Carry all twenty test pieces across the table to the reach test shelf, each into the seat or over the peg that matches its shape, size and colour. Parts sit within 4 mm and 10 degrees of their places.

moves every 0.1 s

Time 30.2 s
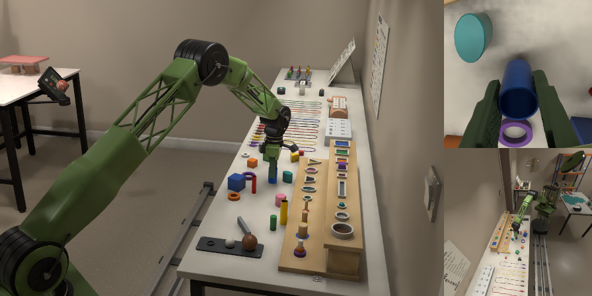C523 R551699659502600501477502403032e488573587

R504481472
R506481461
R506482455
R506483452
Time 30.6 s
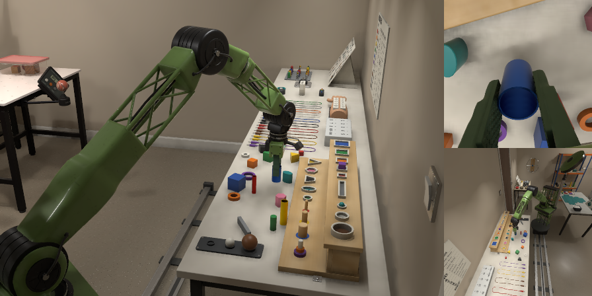C523 R553692646502600502477502403032e488561575

R506483453
R507484453
R507483452
R507483452
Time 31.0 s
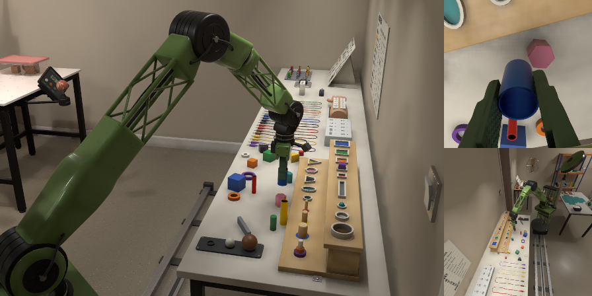C523 R556684622502600502477502403032e489550562

R507484452
R507485452
R507485451
R507486450
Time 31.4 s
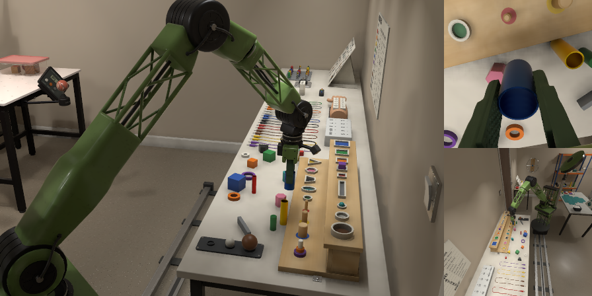C523 R559677600502600502477502403032e488540547

R507488450
R507491450
R506495450
R506501451
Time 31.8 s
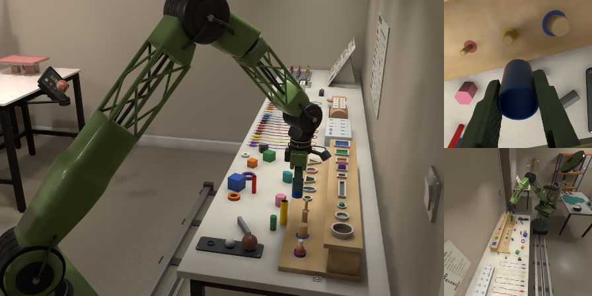C523 R562673578502600502477502403032e489533534

R506509454
R505518466
R503524479
R502522490
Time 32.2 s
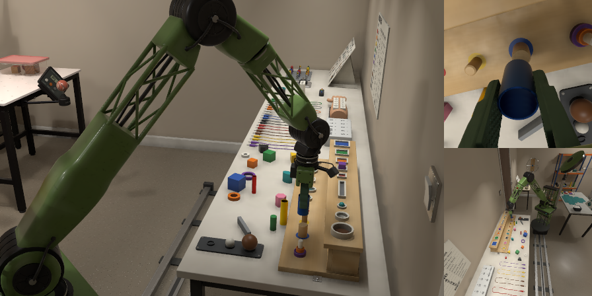C523 R564680563502600502477502403032e493534527

R501515497
R500506500
hold
hold
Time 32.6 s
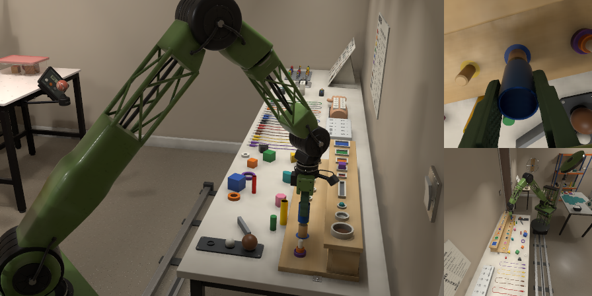C523 R564684562502600501477502403032e495536527

hold
R500505501
R500510501
R500514501
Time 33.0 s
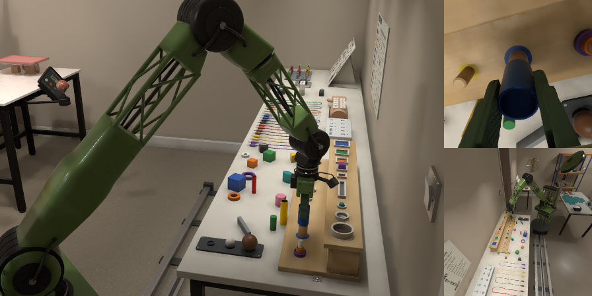C523 R564687562502600501477502403032e497537528

R500514500
R501515500
R500515500
R500514500
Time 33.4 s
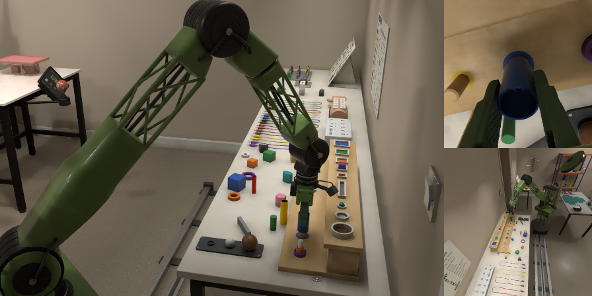C523 R564694562502600501477502403032e500541530

R500513500
R500510500
R500506500
hold
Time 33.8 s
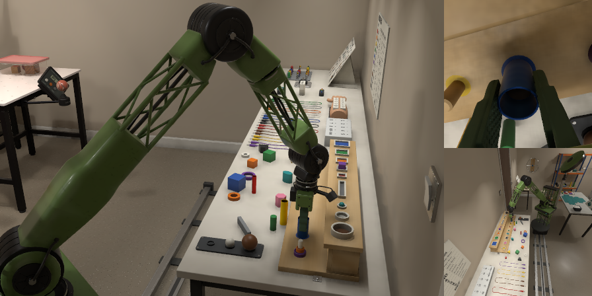C523 R565698562502600501477502403032e502543531

hold
hold
R500500500500500500515
R500500500500500500511
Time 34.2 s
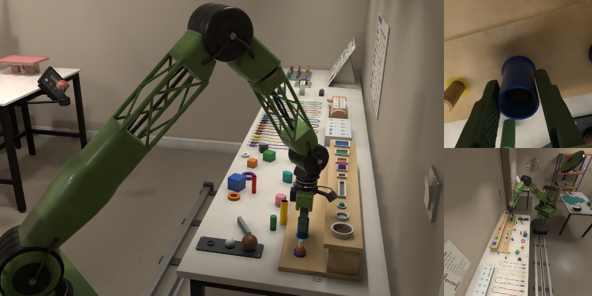C523 R565697562502600501477502403042e502543531

hold
hold
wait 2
R500492500
R499482500
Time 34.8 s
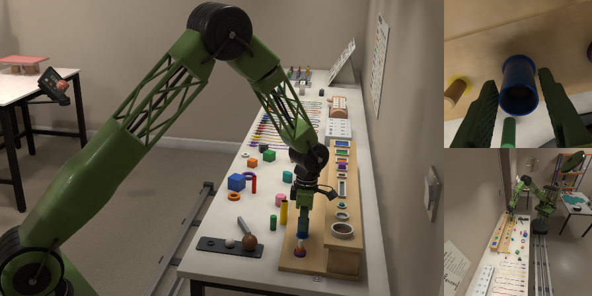C523 R565695562502600501477502403043e502543530

R495474503500499500500
R490471508500498500495
R477471517500495500500
R466476524500493500493
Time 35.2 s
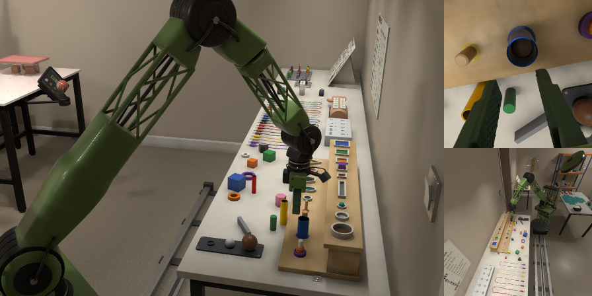C523 R557683567502600502482502402036e492535530

R464488527500493500500
R467502525500493501500
R476517519500493501500
R485527511500495500500
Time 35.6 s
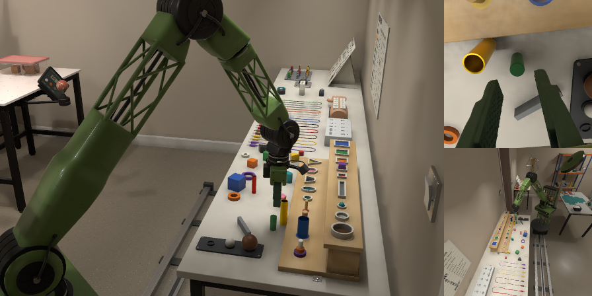C523 R544686577502600502493502400035e485532537

R493525504500497500500
R497516501
R499508500
hold
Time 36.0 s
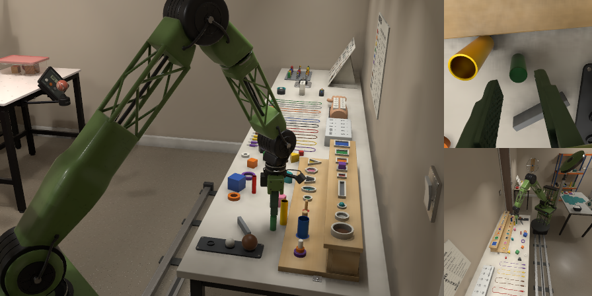C523 R543692577502600502494502400035e488536540

hold
hold
R501508500
R501516499
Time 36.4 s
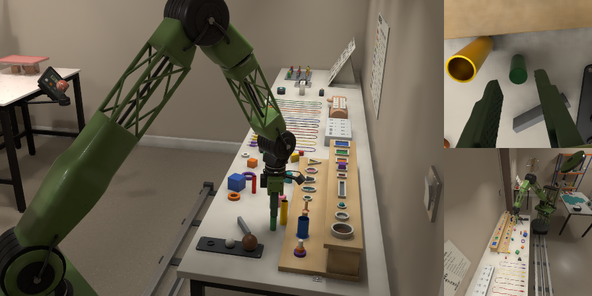C523 R543693577502600502494502400035e488536540

R501519500
R500515500
R501514500
R501513500
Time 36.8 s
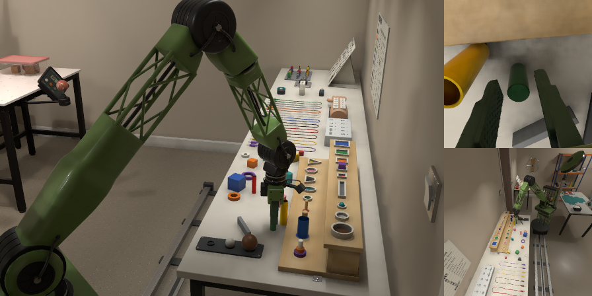C523 R544701577502600502494502400035e492541543

R500511500
R499508500
hold
hold
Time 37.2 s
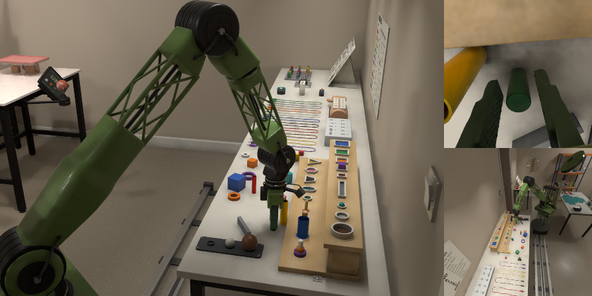C523 R543704577502600502494502400035e494543544

R500500500500500500476
hold
hold
hold
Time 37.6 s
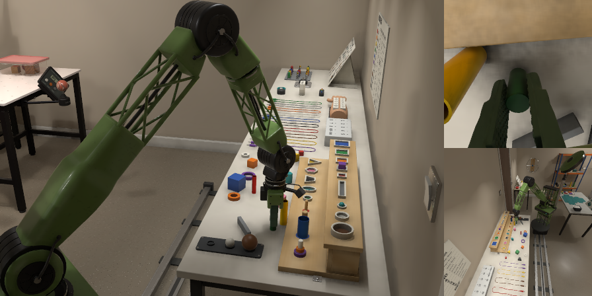C523 R543704577502600502494502400020e494543544

hold
hold
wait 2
R500491500
R501481500
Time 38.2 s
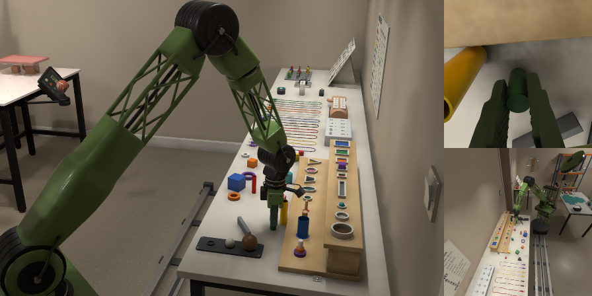C523 R543703577502600502494502400019e493542544

R500465499
R500455499
R501451501
R504458505
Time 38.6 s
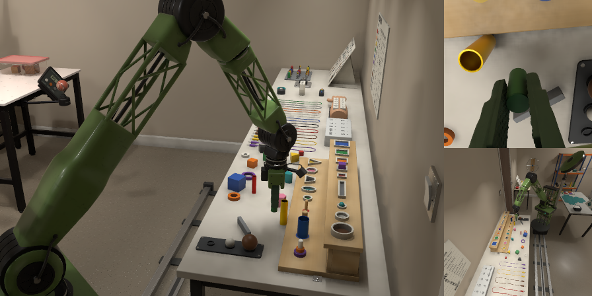C523 R544685577502600502494502400019e484532537

R512471516
R522484528
R531499537
R534507540
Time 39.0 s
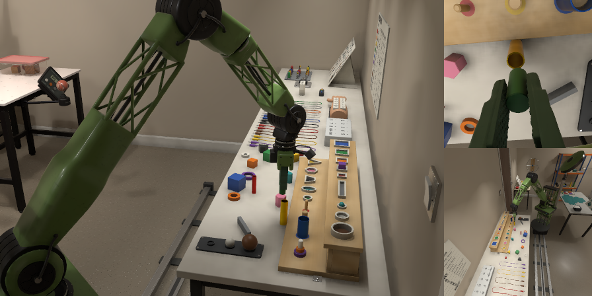C523 R553676588501600501494501400019e485534541

R535513542
R535516542
R534517541
R532519540
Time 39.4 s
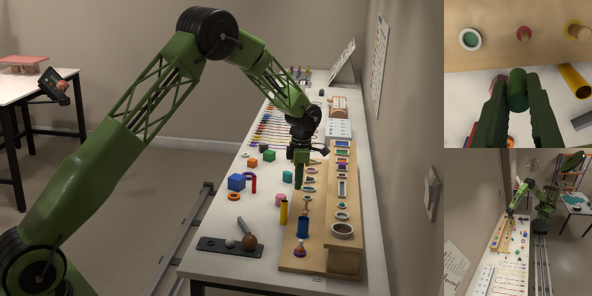C523 R568682607501600501494501400019e495549553

R528522535
R522523527
R513519516
R506515507
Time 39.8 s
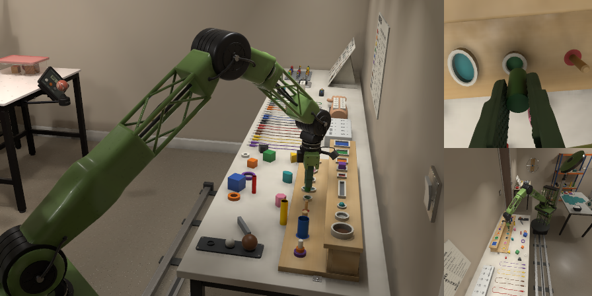C523 R577691618501600501494501400019e503563561

R502508502
R500502500
hold
hold
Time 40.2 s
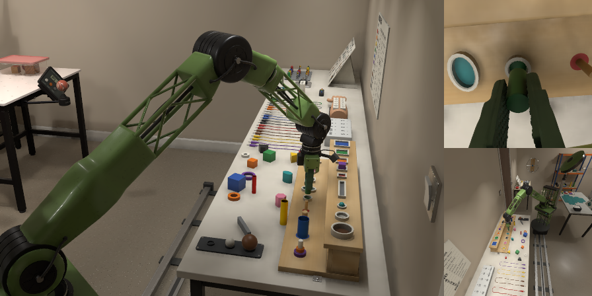C523 R578693619502600502494502400019e504564562

R501506500
R501512500
R500514500
R499511500
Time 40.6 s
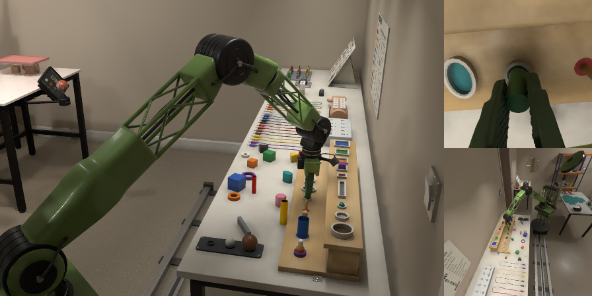C523 R578697619502600502494502400019e505566562

R500508500
R500505500
R500502500
hold
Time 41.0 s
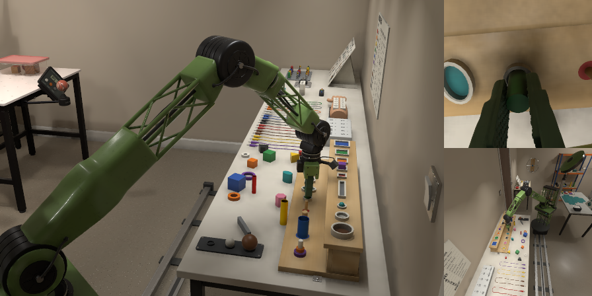C523 R578700619502600502494502400019e505567563

hold
R500501500500500500515
R500501500500500500510
R500500500
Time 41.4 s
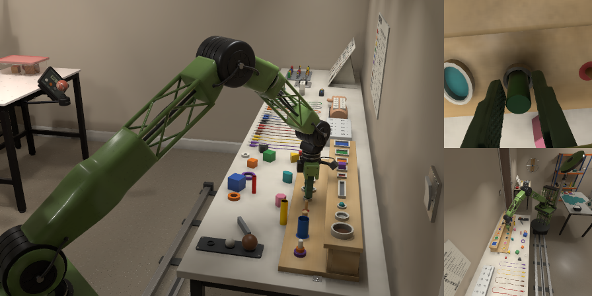C523 R578700619502600502494502400029e506568563

hold
hold
hold
R500492500
R499482501500500500505
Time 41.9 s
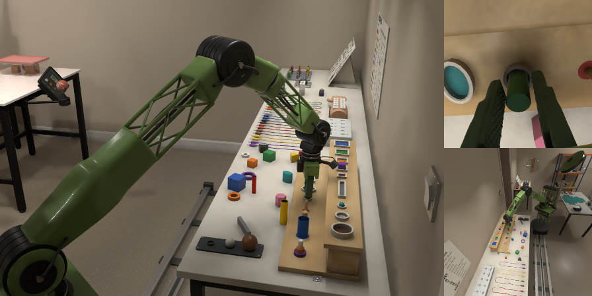C523 R578699619502600502494502400029e505567563

R495471504
R490469510500501500519
R480475522500502500500
R470486533500503500526
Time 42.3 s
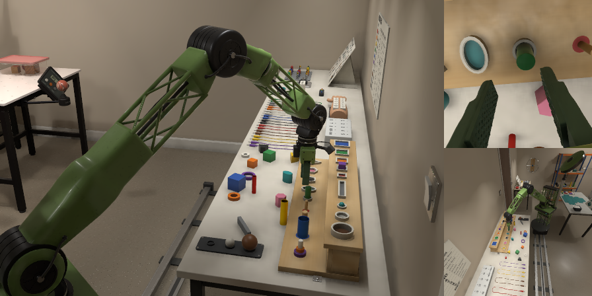C523 R573686624502600502493502400052e499560563

R464497540500503500500
R463503540500504500500
R464509540500504500500
R464511540500504500500
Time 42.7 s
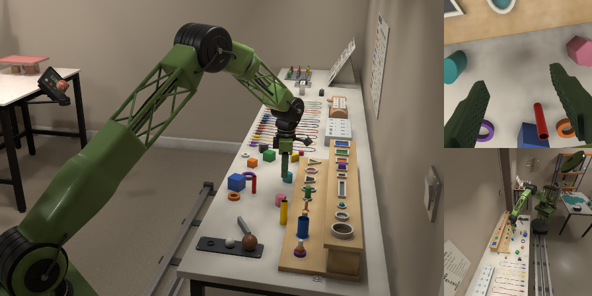C523 R557687642502600502487502401068e489560574

R464512540500504500500
R463513540500504501500
R463513539500504501500
R465512538501504500500
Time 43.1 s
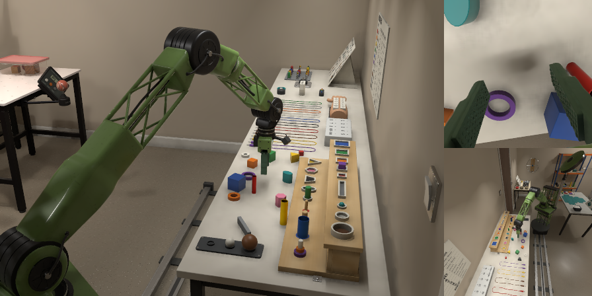C523 R541693660502600501481501402068e481565586

R468513535501503500500
R473515530500502500500
R482514520
R491510510
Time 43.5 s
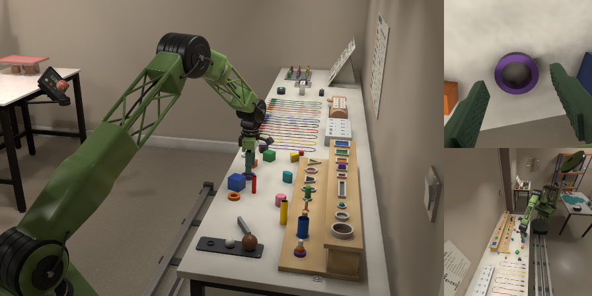C523 R529699672502600501477501403068e475570595

R497505504
R499502502
hold
hold
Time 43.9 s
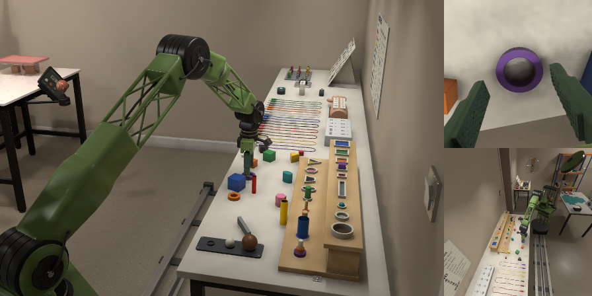C523 R528700674502600501477502403068e475571596

R500507499
R500514498
R500515498
R500511499
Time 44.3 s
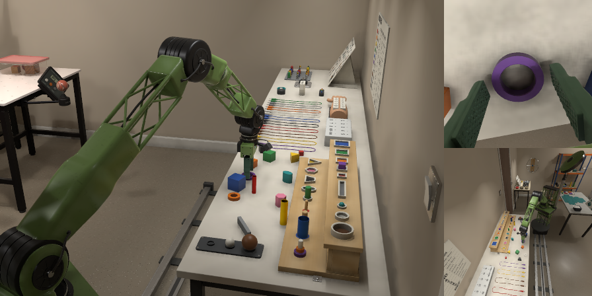C523 R528705673502600501477502403068e476573597

R500507500
R500505500
R500502500
hold
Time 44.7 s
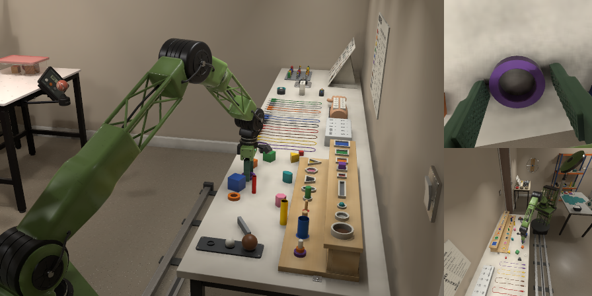C523 R528707673502600501477502403068e476574597

R500500500500500500479
R500500500
hold
hold
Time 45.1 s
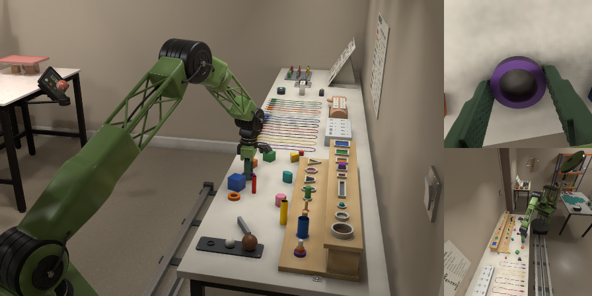C523 R528707673502600501477502403055e476574597

hold
hold
hold
R500500500500500500490
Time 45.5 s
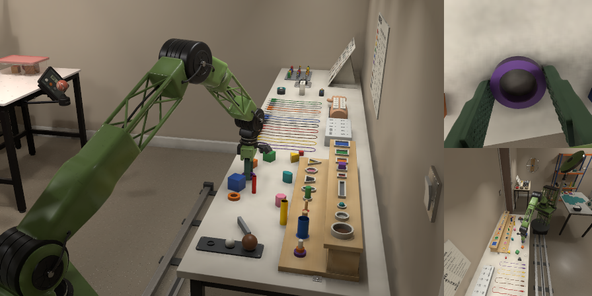C523 R528707673502600501477502403054e476575597

hold
hold
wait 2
R500492500
R500482499
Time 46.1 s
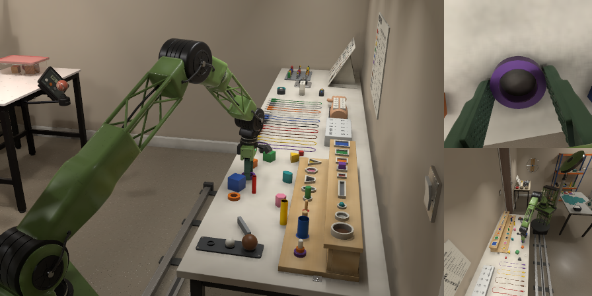C523 R528707673502600501477502403054e476574597

R501470493
R504462484
R506462471
R508468461
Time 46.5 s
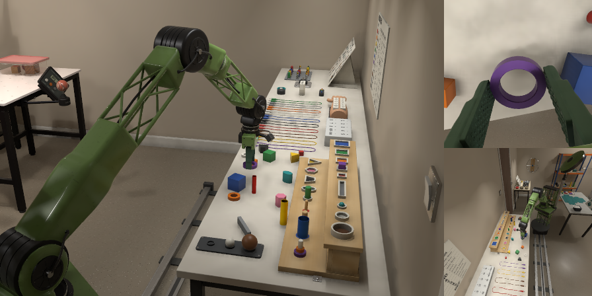C523 R530691666502600502478502403054e474562589

R511476455
R512481452
R512487450
R511490450
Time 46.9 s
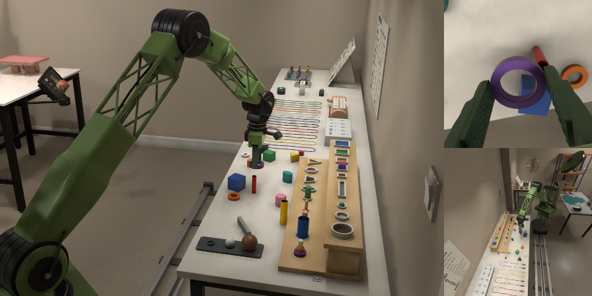C523 R535683645502600502478502403054e476550574

R511492449
R512494449
R512495449
R512497448
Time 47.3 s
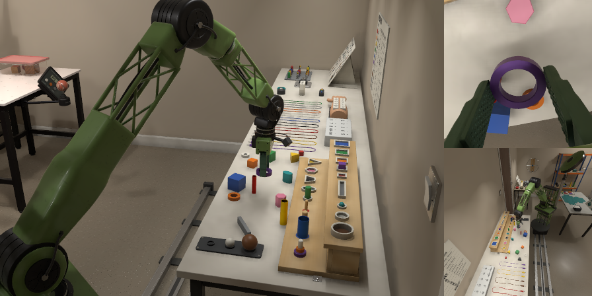C523 R540680622502600502478502403054e478541561

R512498447
R512498448
R511498448
R511498448
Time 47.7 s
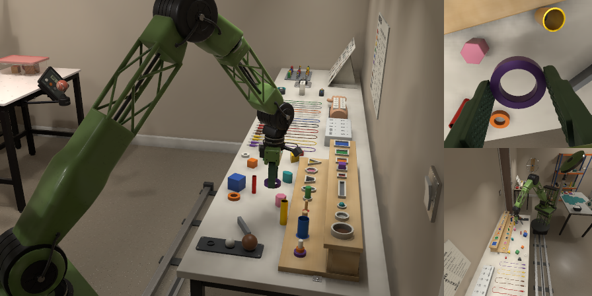C523 R545679599502600502478502403054e481535547

R512498448
R512499448
R512499448
R511498448
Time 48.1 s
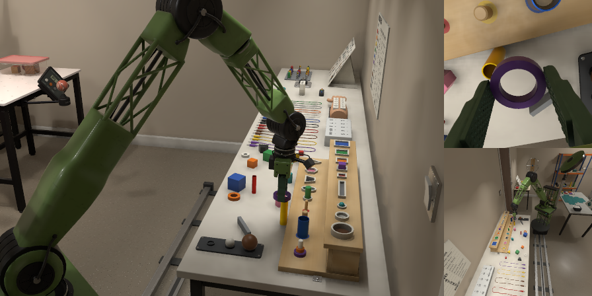C523 R550679578502600502478502403054e485531534

R512499449
R512501449
R512503449
R512506450
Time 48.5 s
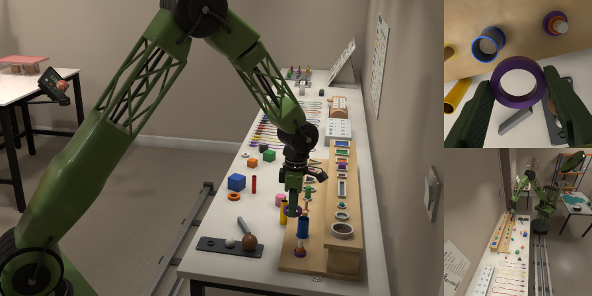C523 R555679553502600502478502403054e488528521

R510513458
R507518468
R504517482
R501514493
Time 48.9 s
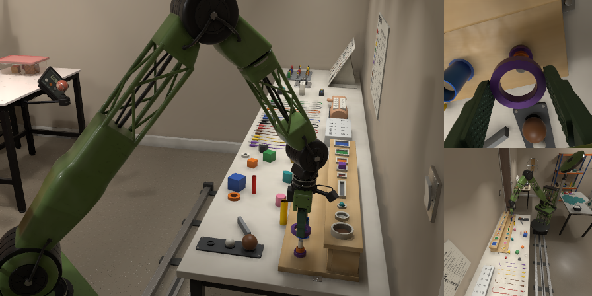C523 R559685538502600502477502403054e494530514

R500508499
hold
hold
hold
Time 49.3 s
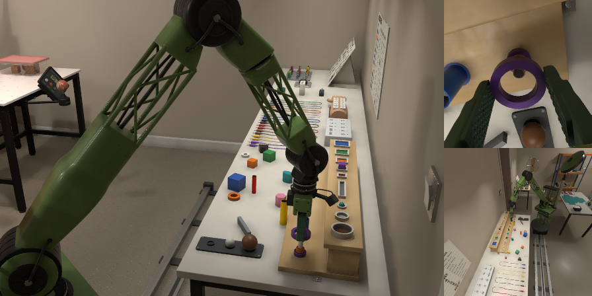C523 R559687538502600501477502403054e495531514

R500506499
R501512498
R501516499
R500517500
